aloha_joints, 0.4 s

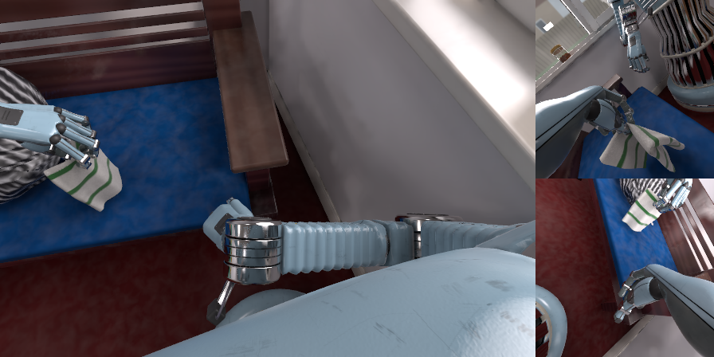R joints 26 25 -60 135 -1 -105 38, 313 -3 579, -30 -33 -90, 81 42 -42, 37, tips 16 62 127, 25 116 128, 6 116 127, -11 117 122, -28 119 106. L joints 85 53 -107 34 -12 86 53, 580 263 640, 0 0 -100, 27 96 0, 0, tips 14 -81 126, 27 -91 127, 6 -94 127, -11 -90 122, -28 -93 106. Torso joints 201. Head -19 64. Camera 181 -20 1132, 41 -14 -90, -33 -95 0
[1.478, 0.932, -1.875, 0.601, -0.215, 1.508, 0.920, 0.00, 0.014, -0.081, 0.126, 0.027, -0.091, 0.127, 0.006, -0.094, 0.127, -0.011, -0.090, 0.122, -0.028, -0.093, 0.106, 0.460, 0.431, -1.055, 2.361, -0.012, -1.834, 0.671, 0.35, 0.016, 0.062, 0.127, 0.025, 0.116, 0.128, 0.006, 0.116, 0.127, -0.011, 0.117, 0.122, -0.028, 0.119, 0.106, 0.201, -0.332, 1.119]

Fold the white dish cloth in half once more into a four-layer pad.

[1.494, 0.927, -1.871, 0.515, -0.221, 1.597, 0.922, 0.00, 0.019, -0.101, 0.116, 0.021, -0.078, 0.122, 0.006, -0.086, 0.125, -0.011, -0.090, 0.122, -0.027, -0.093, 0.106, 0.460, 0.431, -1.055, 2.361, -0.013, -1.834, 0.671, 0.35, 0.017, 0.062, 0.127, 0.025, 0.116, 0.128, 0.006, 0.116, 0.127, -0.011, 0.117, 0.122, -0.028, 0.118, 0.107, 0.201, -0.332, 1.119]
